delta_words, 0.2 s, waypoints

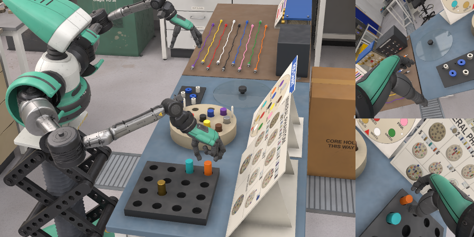R 47 953 1335, 0 100 0, 100 0 -1, 37, tips 15 21 124, 24 73 125, 7 73 125, -10 40 66, -22 39 59. L -11 858 2028, 0 100 0, -100 0 7, 96, tips 15 12 123, 21 -106 124, 4 -106 125, -13 -107 122, -28 -104 102. Base. Camera 1039, -3 52 86, 100 5 0

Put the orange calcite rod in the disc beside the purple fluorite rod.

R down 3 open 1t500500500i500499500m500500500r500500500l500500500 L right 0 B500500500
